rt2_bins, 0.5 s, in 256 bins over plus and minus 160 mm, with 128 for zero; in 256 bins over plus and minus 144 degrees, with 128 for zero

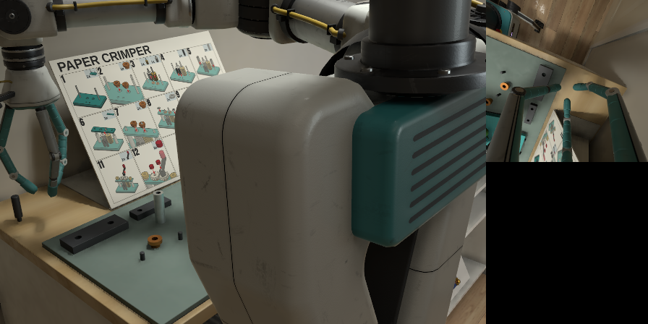R 656 -68 97, 0 0 -100, 100 -9 0, 30, tips 0 -21 199, 18 11 199, -18 11 199. Base. Camera -132 272 485, 64 -66 -40, -72 -69 -1

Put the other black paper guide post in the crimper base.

0 191 140 121 128 128 146 212 128 128 128 128 128 128 128 128 128 128 128 128
